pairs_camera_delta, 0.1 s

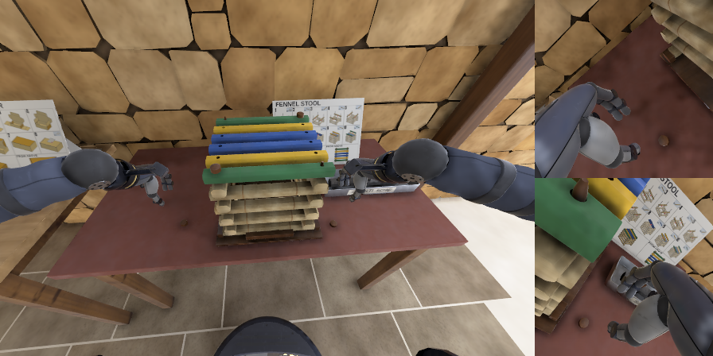R 235 34 517, 0 71 71, -8 -71 70, 44, tips 15 18 124, 24 76 125, 6 76 125, -9 40 66, -21 39 59. L -308 48 531, 0 71 71, 8 70 -71, 43, tips 15 -18 125, 23 -76 125, 6 -76 126, -10 -40 66, -21 -39 59. Base. Head -1 45. Camera 569, 0 -71 -71

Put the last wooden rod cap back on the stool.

R: position x=+0 y=+39 z=+38 grip=-1 thumb thumb_x=+0 thumb_y=+0 thumb_z=+0 index index_x=+0 index_y=-1 index_z=+0 middle middle_x=+0 middle_y=+0 middle_z=+0 ring ring_x=+0 ring_y=+0 ring_z=-1 little little_x=+0 little_y=+0 little_z=+0 | L: position x=+1 y=+33 z=+33 rotation rx=+0.2 ry=+0.0 rz=-0.1 grip=+1 thumb thumb_x=+0 thumb_y=+0 thumb_z=+0 index index_x=+0 index_y=+0 index_z=+0 ring ring_x=+0 ring_y=+0 ring_z=+0 little little_x=+0 little_y=+0 little_z=+0 | base forward=+0 left=+0 turn_left=+0.0
